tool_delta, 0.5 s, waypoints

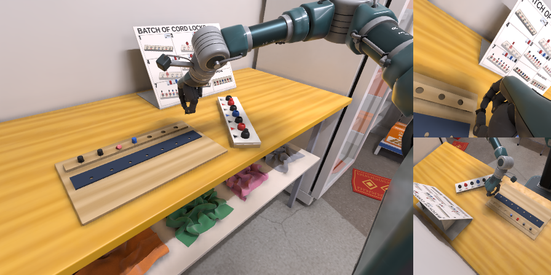R -45 293 603, 0 100 0, -42 0 91, 2, tips 18 34 106, 18 56 108, 6 45 62, -10 43 55, -22 42 51. Base. Camera 367, 2 53 84, 100 -4 0

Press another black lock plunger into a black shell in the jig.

R442491499500500568498t500505498i501494497m500500500r500500500l500500500 B500500500
